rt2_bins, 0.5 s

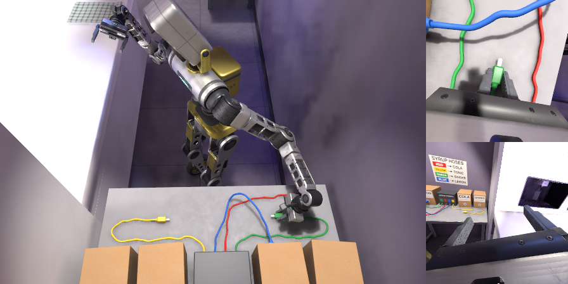R 297 -349 417, 65 76 -7, 72 -58 37, 110. L 8 594 23, 35 -22 -91, -52 -85 0, 21. Base. Camera 492 794 1272, -30 -45 -84, -84 54 1

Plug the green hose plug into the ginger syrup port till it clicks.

0 128 128 128 128 128 128 0 150 114 196 150 125 161 255 128 128 128
